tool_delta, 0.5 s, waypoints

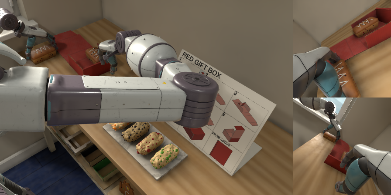R -169 801 1060, -10 98 14, -56 -18 81, 49, tips 21 23 153, 30 93 154, 6 93 155. L -546 898 1309, -1 100 0, -74 0 -67, 119, tips 21 20 149, 30 -133 152, 5 -129 154. Base. Camera 938, 0 68 73, 100 0 0

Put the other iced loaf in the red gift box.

R499501500500500500501t500500500i500500500m500500500 L507495432501500500497t499490502i499513504m500507501 B500500500
